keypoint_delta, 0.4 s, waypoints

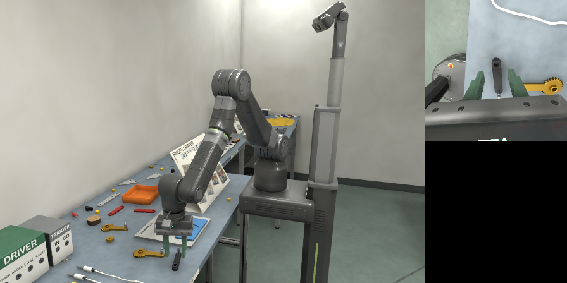R -116 590 908, 0 100 0, -100 0 4, 42. Base. Camera 644, 0 24 97, 100 0 0

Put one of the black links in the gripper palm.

R499540499500500500500500501 B500500500
